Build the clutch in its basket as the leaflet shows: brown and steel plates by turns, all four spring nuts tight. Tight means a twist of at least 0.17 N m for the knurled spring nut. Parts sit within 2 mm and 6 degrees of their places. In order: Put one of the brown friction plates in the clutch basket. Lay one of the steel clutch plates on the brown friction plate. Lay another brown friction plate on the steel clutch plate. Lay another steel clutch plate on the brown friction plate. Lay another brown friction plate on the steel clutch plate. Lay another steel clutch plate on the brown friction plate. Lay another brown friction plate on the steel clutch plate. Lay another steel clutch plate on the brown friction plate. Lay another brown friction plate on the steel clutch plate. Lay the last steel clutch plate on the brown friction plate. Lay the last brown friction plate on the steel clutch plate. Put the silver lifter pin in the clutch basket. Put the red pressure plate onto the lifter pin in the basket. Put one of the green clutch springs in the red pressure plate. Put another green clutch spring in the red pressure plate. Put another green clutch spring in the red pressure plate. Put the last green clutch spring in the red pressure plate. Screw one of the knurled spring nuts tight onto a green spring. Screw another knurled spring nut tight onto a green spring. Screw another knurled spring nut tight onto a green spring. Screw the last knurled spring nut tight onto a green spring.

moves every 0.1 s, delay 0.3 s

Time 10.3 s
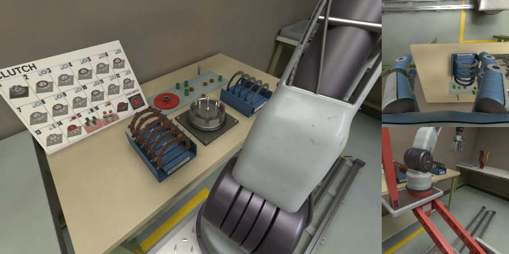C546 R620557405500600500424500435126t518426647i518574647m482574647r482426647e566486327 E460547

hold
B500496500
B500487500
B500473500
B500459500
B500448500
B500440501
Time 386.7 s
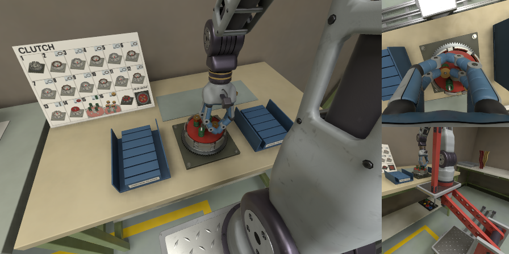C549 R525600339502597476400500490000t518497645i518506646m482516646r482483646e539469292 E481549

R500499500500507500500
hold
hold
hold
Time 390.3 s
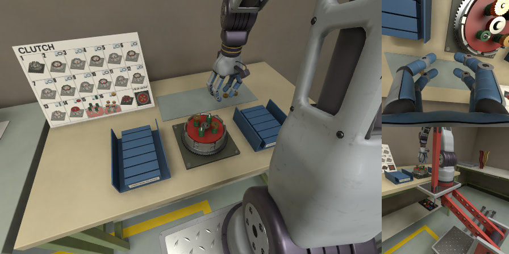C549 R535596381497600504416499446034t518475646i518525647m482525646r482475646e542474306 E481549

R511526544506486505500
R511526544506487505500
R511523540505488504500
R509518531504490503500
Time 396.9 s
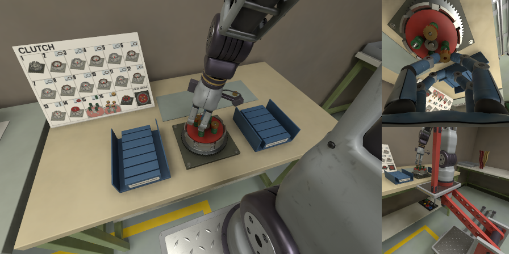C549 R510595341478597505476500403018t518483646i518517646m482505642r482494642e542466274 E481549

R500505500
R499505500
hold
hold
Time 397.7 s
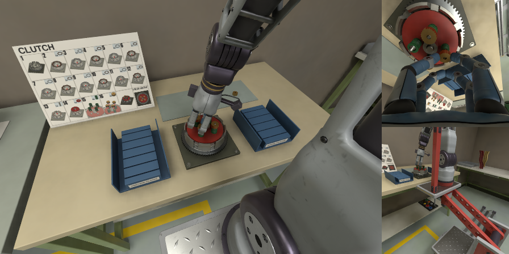C549 R510598341478597505477500403018t519483646i518517646m482505642r482494642e541466277 E481549

R502500503500539500500i500463479m500476485
R502500503500540500500t500527486i500464480m500477486r500523486
R502500503500539501500
R503500502500538501500t500526487i500466482m500478487r500522487
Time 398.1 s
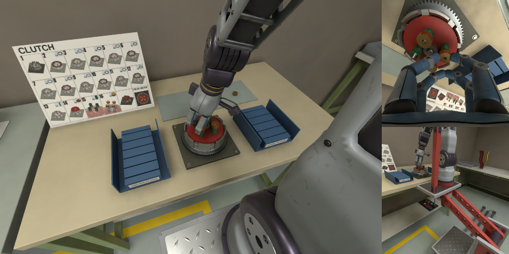C549 R511598342482598513442500418017t519483646i518516646m482505642r482495642e542466274 E481549

R504500502500538500500
R504500501500539500500
R504500501500539500500
R504500500500539500500
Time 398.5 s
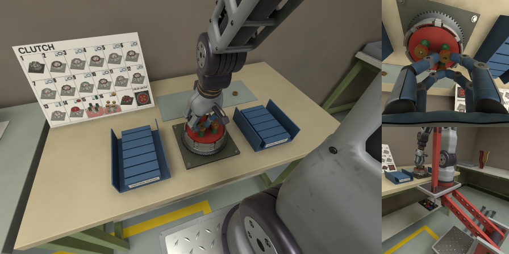C549 R512598343489597520411500454017t518483646i518516646m482505642r482495642e542466273 E481549

R504500500500541500500t500525488m500479488r500521488
R504500499500545500500
R505500498500549500500i500467483r500520488
R505500497500554500500
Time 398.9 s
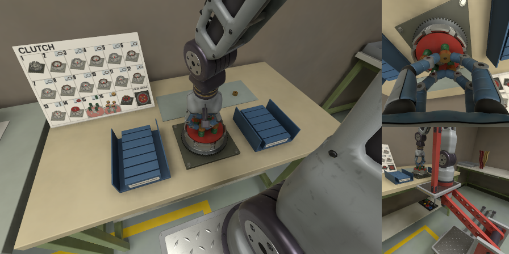C549 R514598343503597522401500512017t518483646i518516646m482505642r482495642e540466274 E481549

R504499496500559500500t500524488m500480488
R503499494500562500500r500520489
R502500493500564500500i500468484m500481489r500519489
R501500493500564500500t500523489
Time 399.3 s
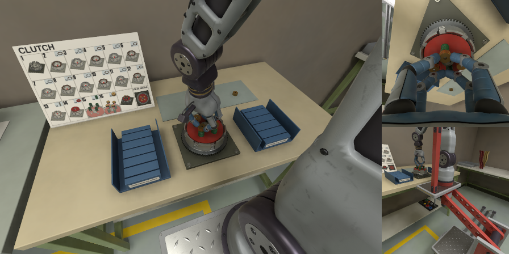C549 R517598342516597515432500573017t518484646i518517646m482505642r482495642e537467279 E481549

R500500493500564500500
R498501493500563500500
R497501494500563500500
R496501495500563500500
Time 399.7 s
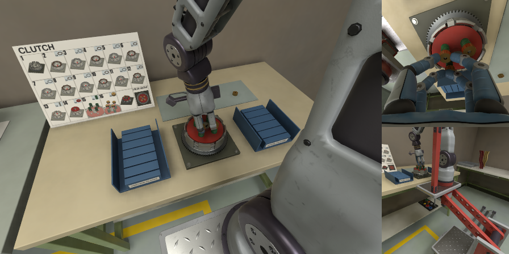C549 R518598339522597497513500599017t518484646i518517646m482505642r482495642e534468285 E481549

R495501496500563500500
R494501497500563500500
R493501498500563500500
R493501499500563500500
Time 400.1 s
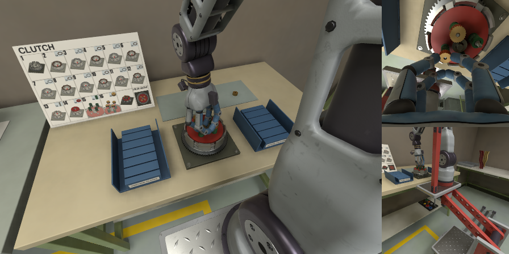C549 R516599337514598483579500562017t518484646i518517646m482505642r482495642e535469288 E481549

R494500500500563500500
R495500502500563500500
R495501504500563501500t500521491i499471486m500483491r500517491
R496501504500556501500t500510496i500486495m500492496r500508496
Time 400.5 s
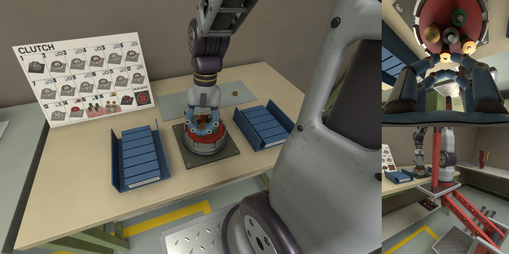C549 R513599336493598479595500468017t518484646i518517646m482505642r482495642e538468287 E481549

R498500504500546500500t500499500i500500501m500499500r500501500
R499499501500519500500i500501500m500501500r500499500
R500497498500488500500
R502496496500461500500t500501499i500501499m500500499r500500499
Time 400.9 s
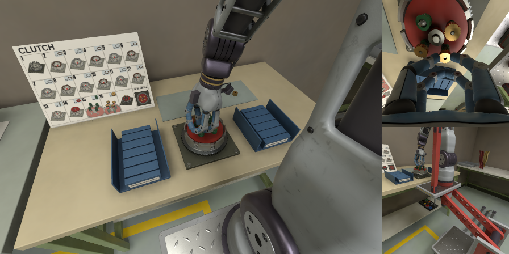C549 R511599338480597489548500413018t518483646i518517646m482505642r482495642e540467283 E481549

R503495495500446500500t500499500i500502500m500501500r500499500
R505497495500439500500i500503500m500502500r500498500
R506499496500437500500t500498500i500502500m500502500r500498500
R507500498500437500500t500499500m500508502r500492502
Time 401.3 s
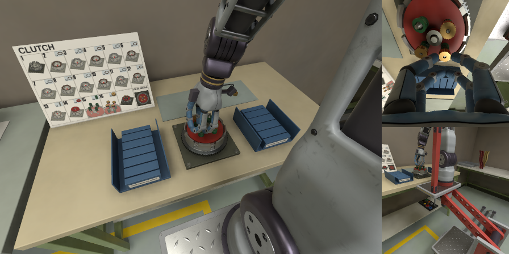C549 R511598337481597488552500415022t518481646i518519647m482507643r482493643e540467283 E481549

R507501499500437499500m500510503r500491503
R506500501500437500500m500510503r500491503
R506500503500437500500r500494502
R506500504500437500500m500504501r500496501
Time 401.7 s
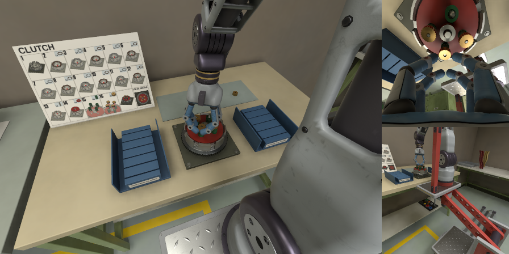C549 R513597335496597478599500484026t518479646i518521646m482510643r482490643e537468287 E481549

R505501505500437499500m500502501
R504500506500437500500r500498501
R503500506500437500500
R501500506500437500500
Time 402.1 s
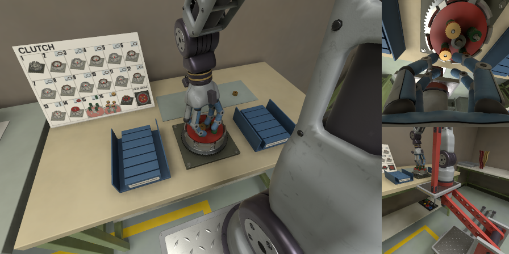C549 R517597337517597485567500574026t518479646i518521646m482520646r482481646e535468286 E481549

R499501507500437500500
R498500506500437500500
R497499506500437500500
R496499505500441500500
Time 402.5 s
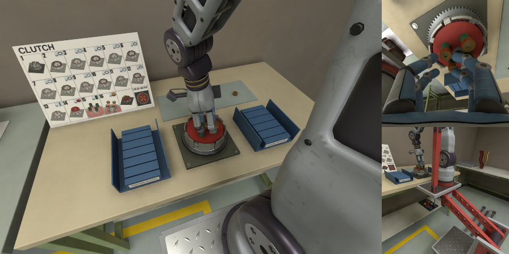C549 R518597340522597503485500599026t518479646i518521646m482521647r482479647e536467280 E481549

R495500504500446500500
R495500503500450500500
R495500501500454500500
R496499500500458500500
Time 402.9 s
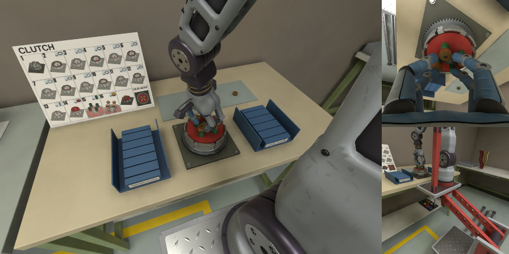C549 R516597343512597519416500555026t518479646i518521646m482521647r482479647e540466274 E481549

R496500500500460500500
R496500500500461500500
R496500499500462500500
R496500498500462500500
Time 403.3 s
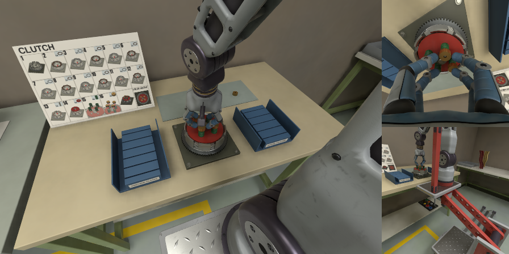C549 R514597343500597522400500502026t518479646i518521646m482521647r482479647e542466272 E481549

R496501498500461500500
R496501497500459500500
R496501497500459500500r500501500
R497502497500459500500t500503500i500497500m500496500r500504500
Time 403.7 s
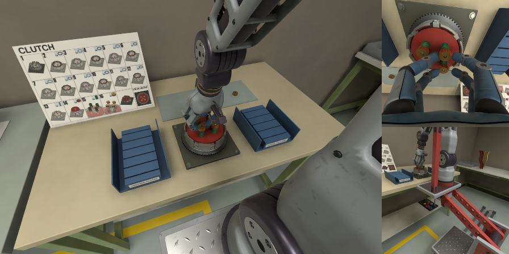C549 R512597343488598519416500445026t518479646i518521646m482521647r482479647e542466272 E481549

R498503496500461500500t500505500i500495500m500495500r500505500
R499502497500471500500m500495500r500505500
R500501498500485500500t500499500i500495500m500496500r500504500
Rt500509496i500488495m500488495r500512495
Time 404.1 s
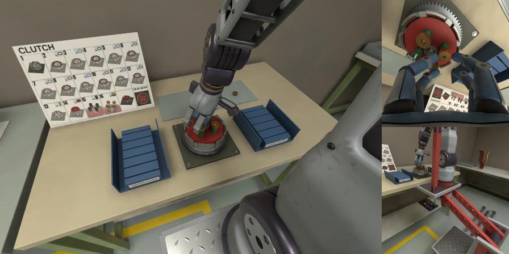C549 R510598341480597509458500409023t518480646i518520646m482519647r482481647e542466276 E481549

Rt500522490i500470485m500472485r500529485
Rt500533482i500458472m500461473r500540472
R500500501500503500500t500531483i500460474m500470479r500530479
R501501502500516500500t500530484i500460475m500471481r500529481
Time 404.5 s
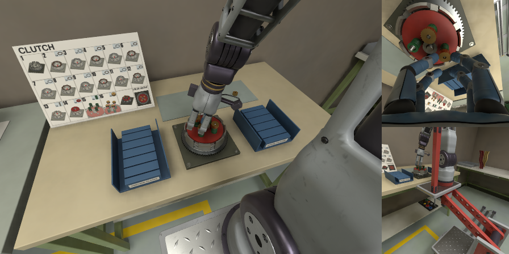C549 R510598340478597505477500403019t518481646i518516646m482510644r482490645e542466277 E481549

R501503504500530500500t501521489i500466479m500473483r500527483
R502503504501538500500t501520490i500467481m500475485r500525484
R503503504501540500500t501519490i500469482m500477486r500524485
R503504504501541500500t501517492i500471485m500479488r500521488
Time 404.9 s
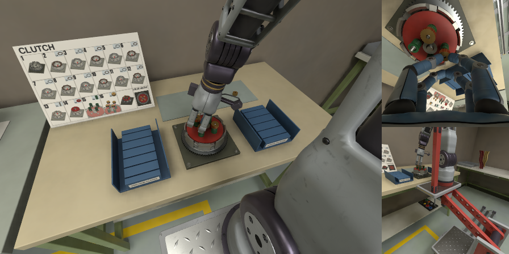C549 R510597341479598508464500407007t518489643i518513644m482505642r482495642e542466275 E481549

R504504503500540501500t501515493i500473487m500481490r500519490
R504504502500539501500t501514494i500475488m500483491r500517491
R505504502500538500500t501513494i500477489m500484492r500516491
R505504501500538500500t501511495i500479490m500486493r500514493
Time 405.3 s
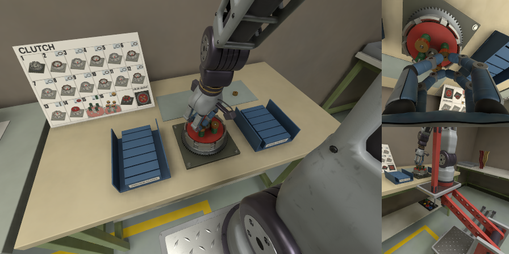C549 R511597343486598517425500434008t518489644i518513644m482505642r482495642e542466273 E481549

R505504500501539500500t500509496i500481491m500488494r500512494
R505504500501539500500t500508496i500483492m500490495r500510495
R505504499500542499500t500507497i500485494m500492496r500508496
R506504498500546499500t501506497
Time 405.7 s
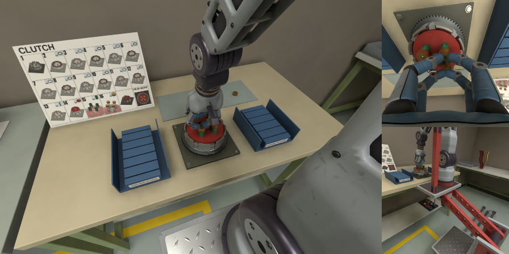C549 R513597344497598522401499488008t518490644i518513645m482505643r482495643e542466272 E481549

R507504497500550499500
R506504496501555500500t501507497r500509496
R505504494500560500500t500508497i500484493m500491496r500510495
R504505493500563499500i500483493m500490495r500511495
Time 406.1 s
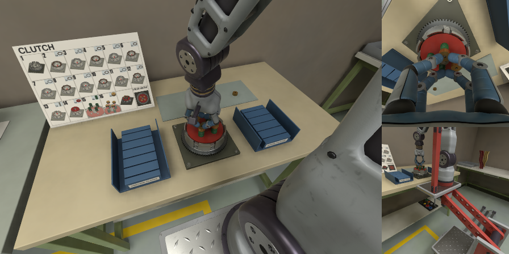C549 R515597343510597520411500546008t518489644i518513645m482506643r482494643e539466275 E481549

R503505492500564499500
R501505492500565499500
R500504492500565500500r500510495
R498505492500564499500i500484494m500491496r500509496
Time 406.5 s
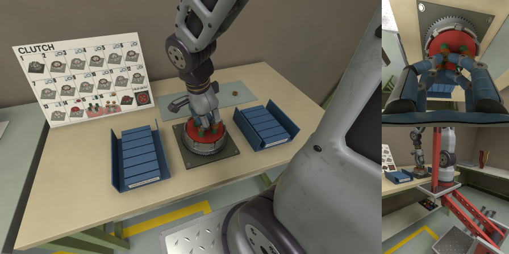C549 R517597341521598506473500596008t518489644i518513645m482506643r482494643e536467282 E481549

R497505493500564499500
R495504494499564499500t501506497i500485494m500492496r500508496
R494504495499564500500t501506498i500486495m500493497r500507497
R493504496499564500500i500487495
